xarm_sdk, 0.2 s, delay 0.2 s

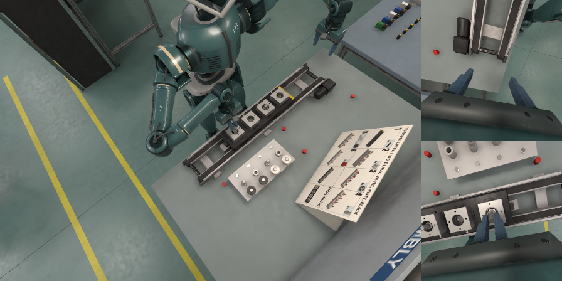R 330 -143 1035, 28 0 -96, -1 -100 0, 13. L 320 430 1071, 0 0 -100, -100 0 0, 80. Base. Camera 682 -409 1943, -37 15 -92, 62 77 -13
right.set_servo_cartesian([330.1, -143.3, 1035.1, 180.0, -16.3, -0.4])
right.set_gripper_position(97)
left.set_servo_cartesian([320.0, 429.9, 1071.0, -179.9, 0.0, -90.1])
left.set_gripper_position(617)
base.move(0.0, 0.0, 0.0)

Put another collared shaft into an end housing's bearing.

right.set_servo_cartesian([330.4, -142.9, 1026.6, 180.0, -16.2, -0.3])
right.set_gripper_position(0)
left.set_servo_cartesian([319.9, 430.0, 1070.9, -179.9, 0.0, -90.1])
base.move(-0.1, 0.0, 0.0)
